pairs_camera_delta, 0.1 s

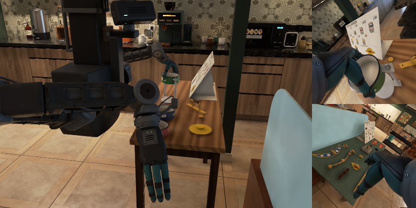R 16 193 666, 14 91 40, 8 39 -92, 96, tips 15 -12 123, 21 106 124, 4 106 125, -13 107 122. L 98 -185 1730, 5 90 44, -69 35 -64, 96, tips 15 19 119, 21 -112 121, 4 -110 124, -13 -111 119. Base. Camera 1438, 0 -93 -38

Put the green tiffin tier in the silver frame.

R: position x=+0 y=+0 z=+0 | L: position x=+0 y=+0 z=+0 rotation rx=+0.4 ry=-0.1 rz=-0.5 thumb thumb_x=-2 thumb_y=-7 thumb_z=+2 index index_x=+0 index_y=+13 index_z=+4 middle middle_x=+1 middle_y=+7 middle_z=+1 ring ring_x=+0 ring_y=+0 ring_z=+0 | base forward=+0 left=+0 turn_left=+0.0
